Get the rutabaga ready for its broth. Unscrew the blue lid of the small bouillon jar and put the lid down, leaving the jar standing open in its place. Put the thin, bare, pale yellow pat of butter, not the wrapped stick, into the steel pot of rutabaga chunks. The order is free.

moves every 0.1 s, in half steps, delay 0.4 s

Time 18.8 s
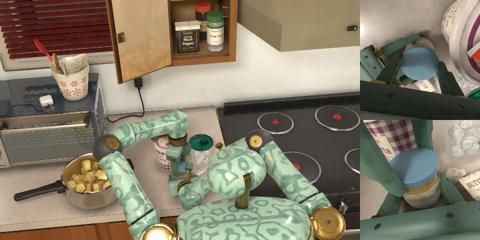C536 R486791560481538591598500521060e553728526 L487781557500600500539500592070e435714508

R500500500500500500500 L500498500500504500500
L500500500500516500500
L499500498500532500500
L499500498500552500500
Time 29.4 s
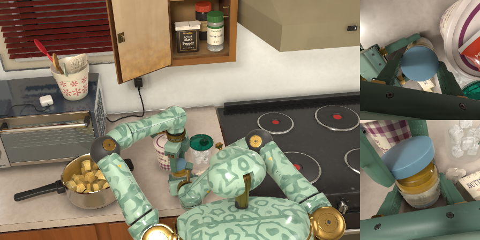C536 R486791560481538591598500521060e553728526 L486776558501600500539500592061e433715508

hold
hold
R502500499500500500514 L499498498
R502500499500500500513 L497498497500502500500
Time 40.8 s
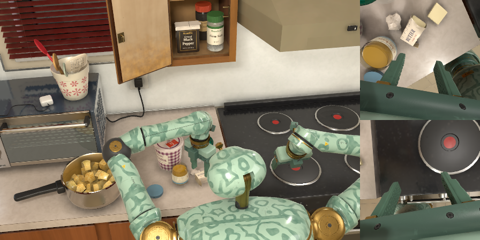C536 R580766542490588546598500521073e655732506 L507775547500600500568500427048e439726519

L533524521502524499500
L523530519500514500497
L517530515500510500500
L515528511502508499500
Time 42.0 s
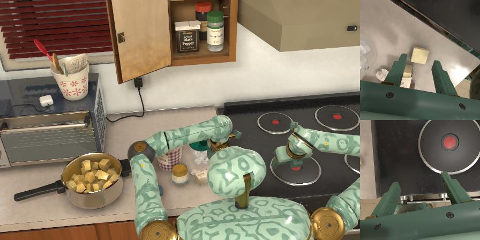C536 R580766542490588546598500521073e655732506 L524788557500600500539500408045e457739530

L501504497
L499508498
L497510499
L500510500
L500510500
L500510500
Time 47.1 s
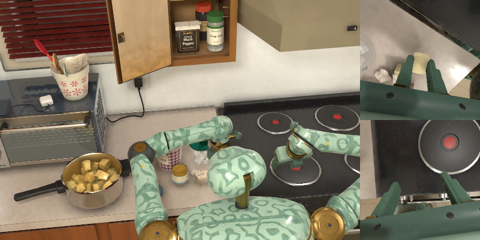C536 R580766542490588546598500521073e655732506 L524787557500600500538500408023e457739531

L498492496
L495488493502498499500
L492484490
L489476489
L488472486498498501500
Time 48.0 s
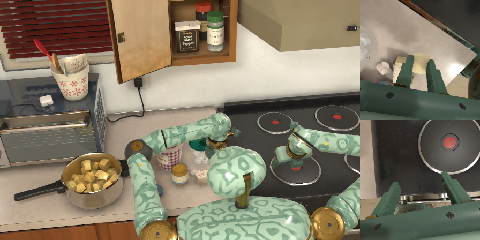C536 R580766542490588546598500521073e655732506 L522783555500600500539500408023e455736529

L459480474
L452480474500498500500
L448482474498496501500
L447484477498496501500
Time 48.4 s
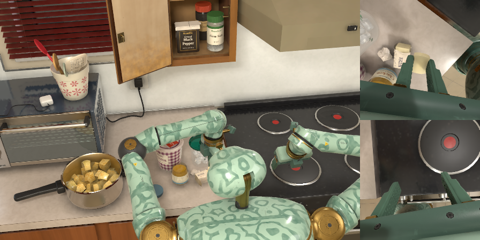C536 R580766542490588546598500521073e655732506 L517777551500600500541500409023e450731526

L445486477498496501500e452498472
L443488478500496500500e451502471
L440490480500496500500e452502468
L438490482498496501500e450502464
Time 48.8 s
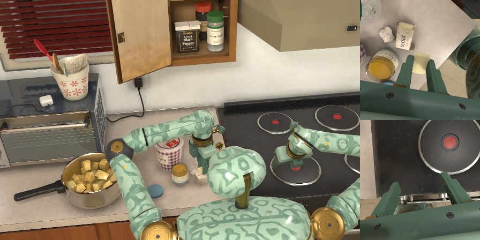C536 R580766542490588546598500521073e655732506 L507773545501600500543500410023e441728521

L440490486e458504468
L444492491499496503500
L444494495501496502500
L442492496500496500500
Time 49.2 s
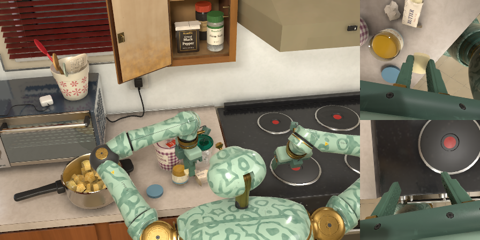C536 R580766542490588546598500521073e655732506 L494770541501600500546500411023e430728514

L439492495500496500500
L440494497
L440494497499496503500
L440494497498496501500
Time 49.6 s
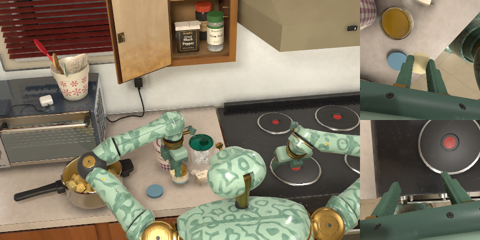C536 R580766542490588546598500521073e655732506 L482769539501600500548500412023e421730507

L438492498500496500500
L439492499501496502500e478498462
L440496501501496502500e479496461
L442498500500496500500e480500463
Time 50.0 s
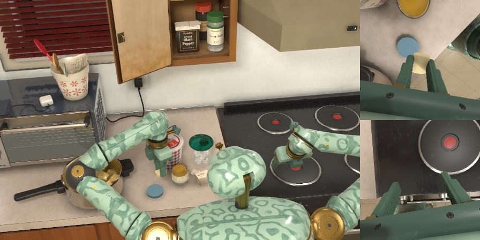C536 R580766542490588546598500521073e655732506 L469768539501600500550499414023e413732499

L439498499500496500500e483500464
L439498499e484504468
L439498499501496502500e484506468
L440498501499496503500e487508475
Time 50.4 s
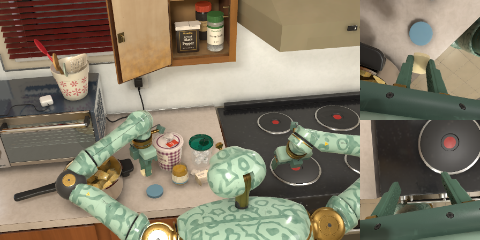C536 R580766542490588546598500521073e655732506 L455767539501600500553499415023e406733489

L441496505498496501500
L442498507500494500500
L441498505
L441498503501496502500
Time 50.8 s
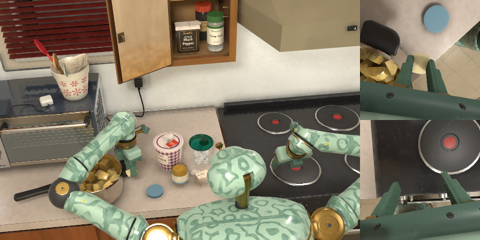C536 R580766542490588546598500521073e655732506 L443767539501600500555500417023e404734483

L443500504501496502500
L446502505501496502500
L450502504500496500500
L456502503
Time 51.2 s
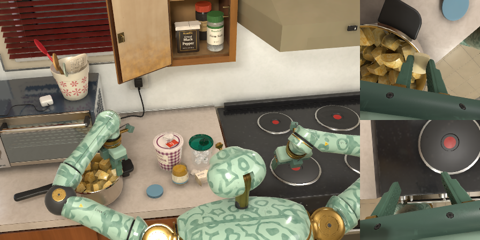C536 R580766542490588546598500521073e655732506 L431766540501600500558499418023e401736479

L464504502501498502500
L470506502501498502500
L477506501
L480506500500498500500
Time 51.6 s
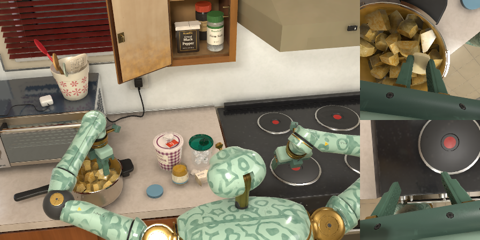C536 R580766542490588546598500521073e655732506 L419767541501600500560499420023e400739477

L487504499
L494500500
L498498501
hold
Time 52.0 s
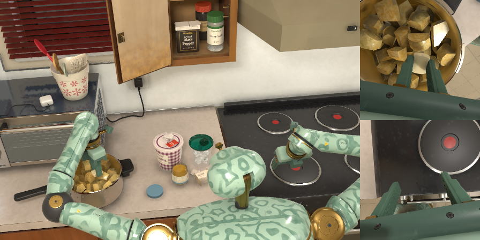C536 R580766542490588546598500521073e655732506 L413768542501600500561499421023e399740476

hold
L499500498
L499502498
L499506498
L501508497
L501510497
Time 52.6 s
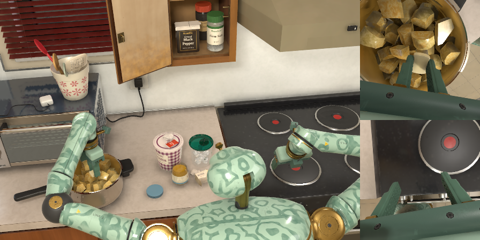C536 R580766542490588546598500521073e655732506 L412769542501600500561500421023e399741476

L501510497
L501510497
L501510497
L501510497
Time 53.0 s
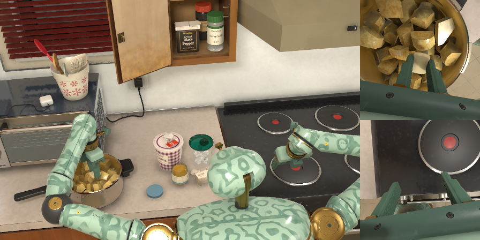C536 R580766542490588546598500521073e655732506 L412770542501600500561500421023e399742475

L498510496
L498510496
L501508497
L502506499
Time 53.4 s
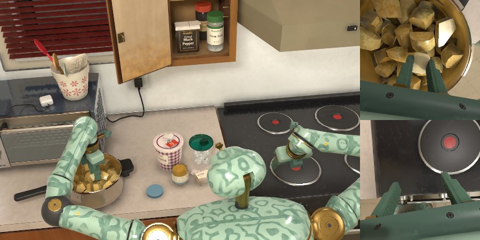C536 R580766542490588546598500521073e655732506 L412773541501600500561500421023e398743475

hold
hold
hold
L499500498500500500515
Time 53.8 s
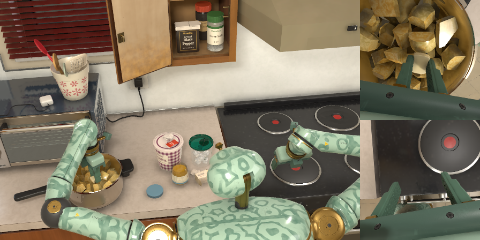C536 R580766542490588546598500521073e655732506 L412775541501600500561499421023e398744474

hold
L499500498
hold
hold
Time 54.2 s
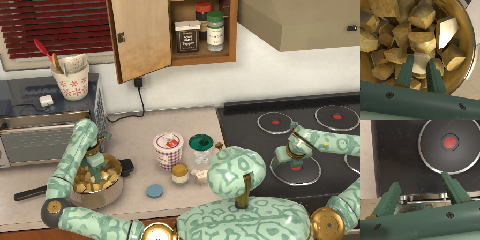C536 R580766542490588546598500521073e655732506 L412775541501600500561500421026e398745474

hold
hold
hold
L499496498
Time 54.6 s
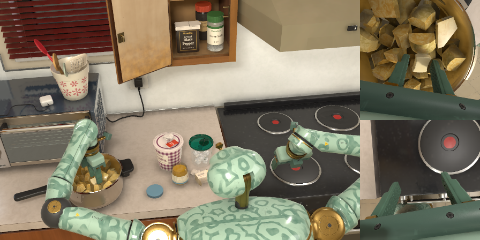C536 R580766542490588546598500521073e655732506 L412775541501600500562499421038e398745474

L499492498
L501484497
L504476498
L504470500
L500468500500500500507
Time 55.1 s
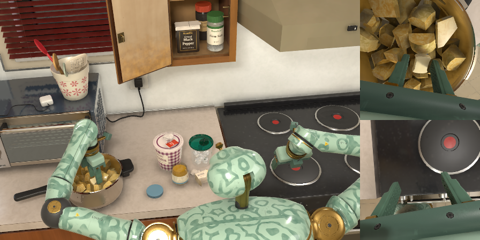C536 R580766542490588546598500521073e655732506 L412775541501600500562499421038e398744474

L500468500507498501500
L504468498513494501508
L506470493516494502500
L506472489515494500507
